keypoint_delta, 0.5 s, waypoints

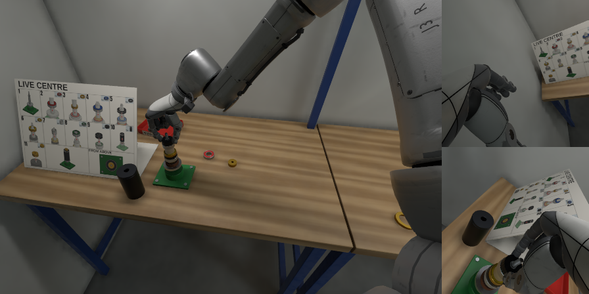R -156 392 477, 0 100 1, -98 0 20, 15, tips 15 29 134, 16 71 135, 7 49 67, -11 47 60. L -630 58 117, 0 100 0, 34 0 -94, 104, tips 9 10 133, 25 -112 135, 7 -113 135, -11 -113 131. Base. Head -20 41. Camera 558, 0 66 75, 100 0 0

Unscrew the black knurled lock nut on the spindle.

R499499500482499518519499478t504539483i508459480m500500501r500500500 L499500500500501500500501500 B500500500
